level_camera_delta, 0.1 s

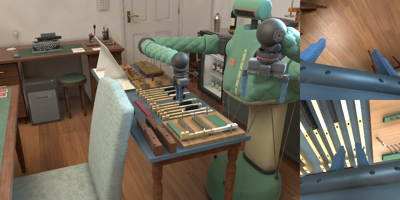R 146 635 1506, 0 100 -1, 35 -1 -94, 25. L 368 391 935, 0 100 0, 87 0 -49, 110. Camera 1557, -1 39 92, 100 2 0

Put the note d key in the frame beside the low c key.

R480501552501500500500
